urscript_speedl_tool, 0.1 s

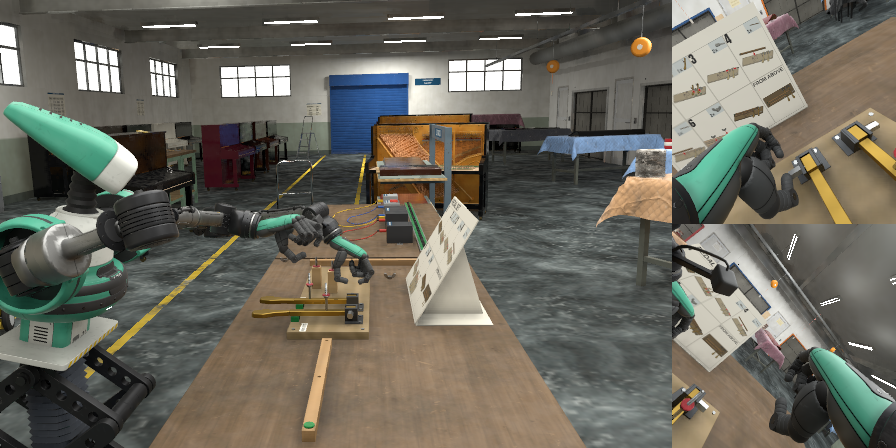R -60 316 1354, 64 74 -20, 76 -64 7, 14, tips 17 27 106, 17 67 108, 6 44 74, -10 40 66, -21 39 59. L 35 454 1556, -3 97 -22, -99 0 12, 13, tips 17 -27 106, 17 -67 108, 7 -44 74, -10 -40 64, -22 -40 57. Base. Camera 1376, 0 18 98, 100 2 0

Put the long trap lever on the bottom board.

speedl(in_tool([0.000, 0.000, 0.000, 0.00, 0.00, 0.00]), a=5) # right
rq_move(218) # right
set_thumb([0.000, 0.000, 0.000]) # right
set_index([0.000, 0.000, 0.000]) # right
set_middle([0.000, 0.000, 0.000]) # right
set_ring([0.000, 0.000, 0.000]) # right
set_little([0.000, 0.000, 0.000]) # right
speedl(in_tool([0.000, 0.000, 0.000, 0.00, 0.00, 0.00]), a=5) # left
rq_move(220) # left
set_thumb([0.000, 0.000, 0.000]) # left
set_index([0.000, 0.000, 0.000]) # left
set_middle([0.000, 0.000, 0.000]) # left
set_ring([0.000, 0.000, 0.010]) # left
set_little([0.000, 0.000, 0.000]) # left
set_base([0.000, 0.000, 0.00])
